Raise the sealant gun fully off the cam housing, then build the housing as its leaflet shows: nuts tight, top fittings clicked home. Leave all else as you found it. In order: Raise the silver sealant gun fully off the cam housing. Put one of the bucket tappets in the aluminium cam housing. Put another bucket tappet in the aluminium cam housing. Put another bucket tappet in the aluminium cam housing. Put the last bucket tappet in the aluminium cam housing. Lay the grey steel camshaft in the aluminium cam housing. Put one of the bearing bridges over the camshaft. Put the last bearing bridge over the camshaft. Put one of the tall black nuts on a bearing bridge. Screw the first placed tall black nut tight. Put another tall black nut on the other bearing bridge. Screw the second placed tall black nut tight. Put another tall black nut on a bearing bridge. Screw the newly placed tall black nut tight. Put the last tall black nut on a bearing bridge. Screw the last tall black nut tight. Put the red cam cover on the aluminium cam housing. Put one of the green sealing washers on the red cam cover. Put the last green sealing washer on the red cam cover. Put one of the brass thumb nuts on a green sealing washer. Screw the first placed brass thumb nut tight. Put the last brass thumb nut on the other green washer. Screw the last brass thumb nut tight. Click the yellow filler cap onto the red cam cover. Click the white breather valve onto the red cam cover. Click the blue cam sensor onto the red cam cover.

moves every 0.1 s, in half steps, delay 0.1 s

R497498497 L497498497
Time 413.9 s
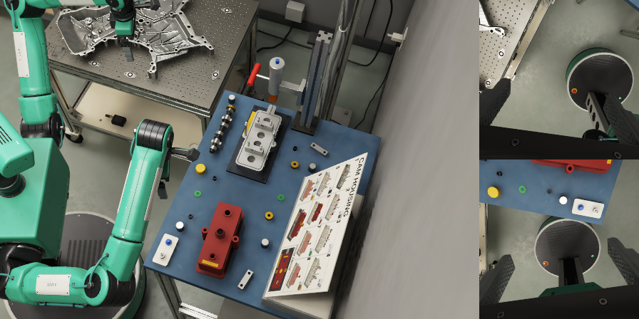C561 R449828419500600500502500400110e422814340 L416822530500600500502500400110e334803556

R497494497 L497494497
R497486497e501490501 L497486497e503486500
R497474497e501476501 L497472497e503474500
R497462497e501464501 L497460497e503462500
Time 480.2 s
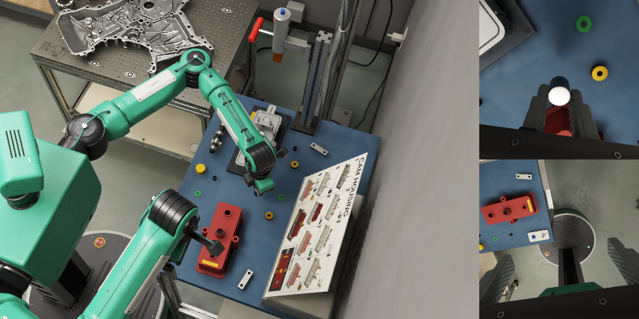C561 R468785351500600500466500406110e414770287 L514890442501600499550499413024e464835518

L485480595501440501500
L488484586500446500500
L488488578500452500500
L488494569500456500500
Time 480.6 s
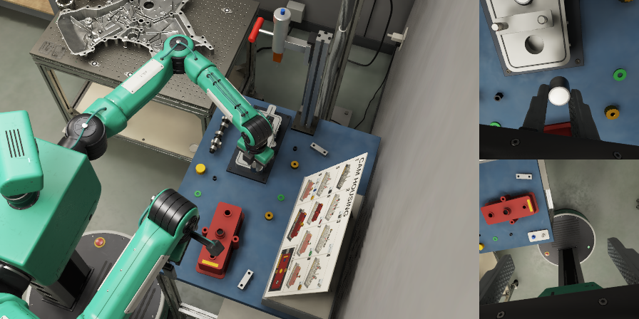C561 R468785351500600500466500406110e414770287 L512887462500600500581500441024e451832530

L489502559503462500500
L490514544501472499500
L493522530500482500500
L494524517500490500500
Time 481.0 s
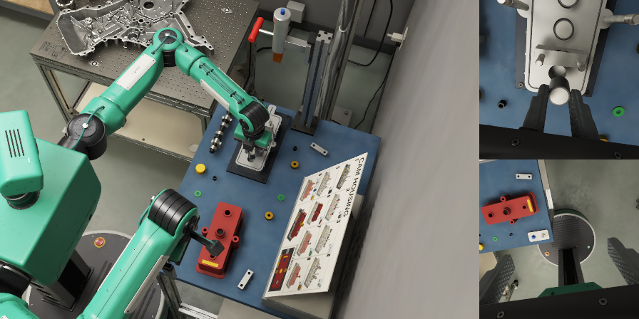C561 R468785351500600500466500406110e414770287 L510889473500600500593500463024e442831536

L497520506
L497510500
L499504499
hold
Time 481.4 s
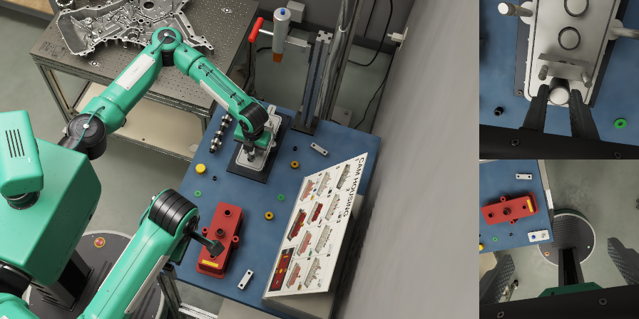C561 R468785351500600500466500406110e414770287 L510893475500600500594500466024e440832537

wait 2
L496498496
L496498493
L496500493
L496504496
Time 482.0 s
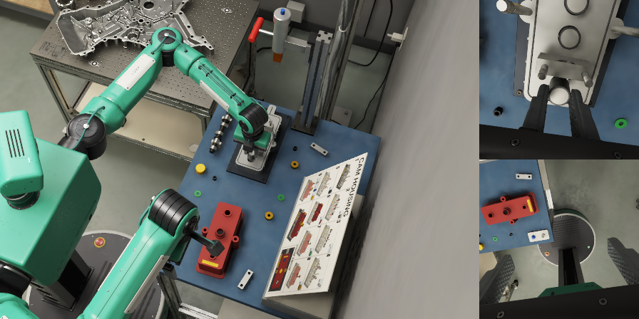C561 R468785351500600500466500406110e414770287 L510893474500600500594500466024e441832537

L496508499
L497510497
L499510499
L499508499
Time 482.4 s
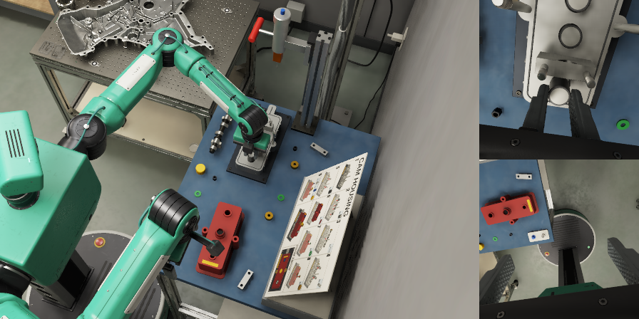C561 R468785351500600500466500406110e414770287 L509895474500600500594500466024e441832537

L496508499
L496508499
L496508499
L497510497e508494497
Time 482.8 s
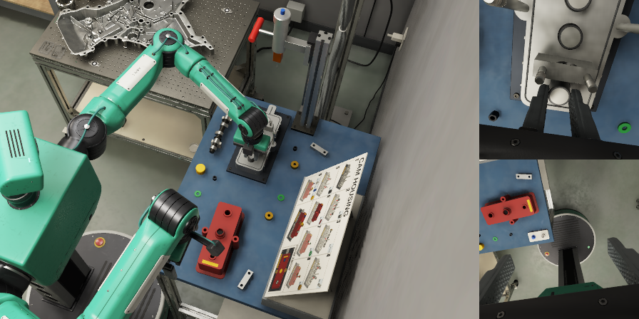C561 R468785351500600500466500406110e414770287 L509898474501600500594500466024e441833537

L497510497e507496496
L497508497
L496508499
L497508500
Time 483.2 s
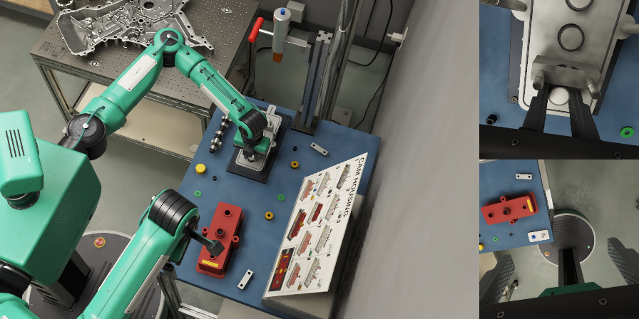C561 R468785351500600500466500406110e414770287 L509900474500600500594500466024e441832536

hold
hold
L497500500
hold
hold
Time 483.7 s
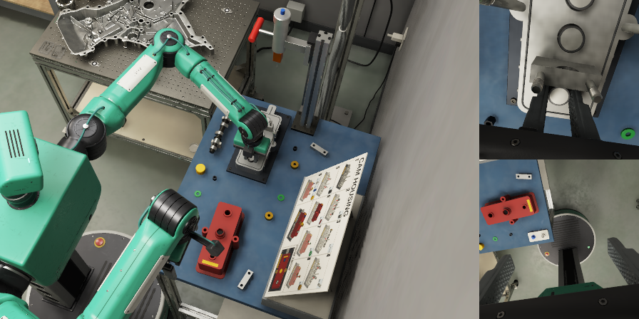C561 R468785351500600500466500406110e414770287 L510901474500600500594500466024e441832536

hold
L497498500
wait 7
L497498500500500500514
L497498500500500500510
hold
hold
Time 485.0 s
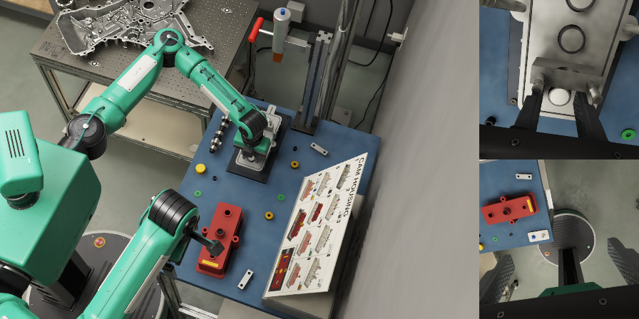C561 R468785351500600500466500406110e414770287 L509901474500600500594500466034e441832536

L497490497
L497468497
L494442500
L486418511
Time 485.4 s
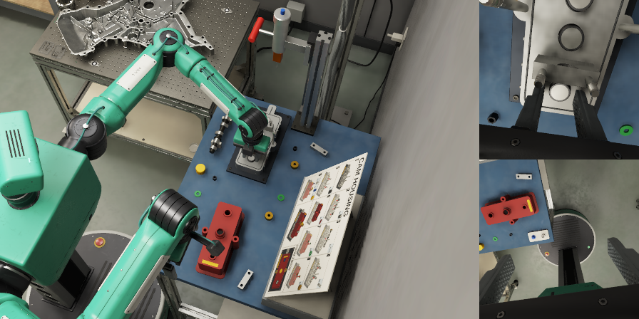C561 R468785351500600500466500406110e414770287 L509897474500600500594500466034e441832537

L473412530
L455430554
L441458574500500500512
L433486585
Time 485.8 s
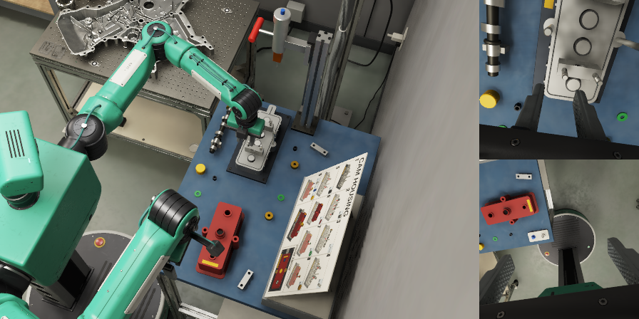C561 R468785351500600500466500406110e414770287 L503882482501600500594499466034e433829541

L430506585
L435522577
L444532568501500501500e422492519
L458540551e443496512
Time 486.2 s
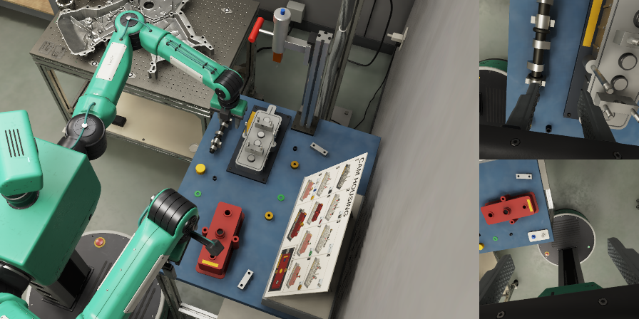C561 R468785351500600500466500406110e414770287 L490884499501600500594499466046e412826548

L469542534e466502506
L482534516e483498503
L493522504
L496510499
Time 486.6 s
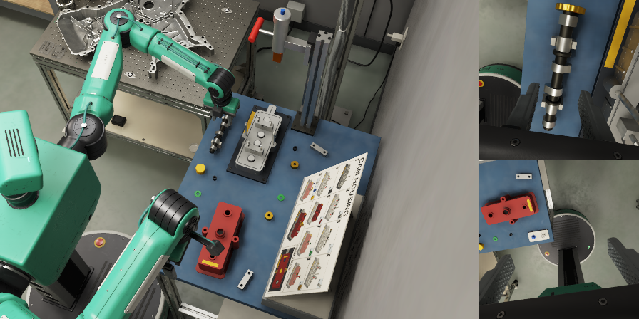C561 R468785351500600500466500406110e414770287 L484892506500600500594500466046e403826550

hold
hold
L497502500
L497522497
